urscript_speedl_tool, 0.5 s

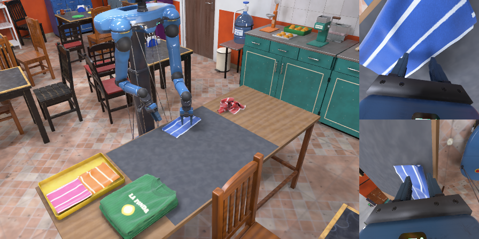R -196 1102 1650, 45 85 -26, -57 50 66, 40. L 14 1145 1656, 0 100 0, 100 0 -5, 54. Base. Camera 1981, -2 56 83, 100 3 0

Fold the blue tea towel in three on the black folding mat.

speedl(in_tool([0.000, 0.000, 0.000, 0.00, 0.00, 0.00]), a=5) # right
rq_move(146) # right
speedl(in_tool([0.039, -0.056, -0.002, -0.01, 0.00, 0.66]), a=5) # left
rq_move(108) # left
set_base([0.000, 0.000, 0.000])
